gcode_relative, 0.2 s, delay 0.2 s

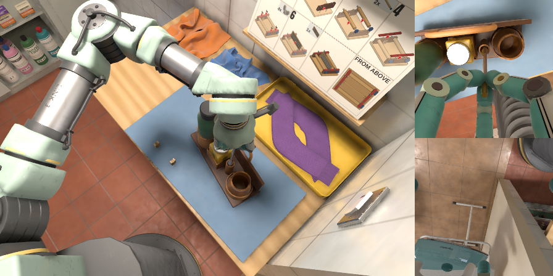R 380 -410 283, 0 0 -100, 0 100 0, 142, tips 0 -82 147, 71 41 147, -71 41 147. L 489 261 265, 12 1 -99, 52 -85 5, 3, tips 0 10 146, 8 -3 146, -9 -4 145. Base. Camera 331 43 891, 14 38 -92, 93 -36 0

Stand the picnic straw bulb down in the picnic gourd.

T2 G91 G1 X-0.4 Y-0.1 Z-30.8 A-0.1 B1.2 C0.0 S0.0
